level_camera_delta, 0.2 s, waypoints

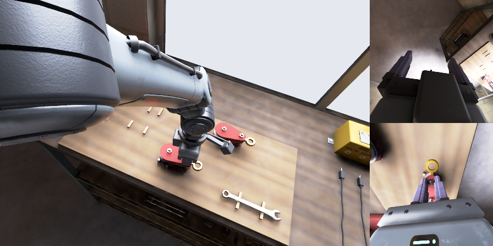R 58 555 268, 1 100 1, -21 1 -98, 20. L -654 283 581, 0 100 0, 100 0 5, 94. Camera 632, 7 82 57, 100 -9 0

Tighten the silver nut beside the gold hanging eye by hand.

R500500500500448500500 L500500500
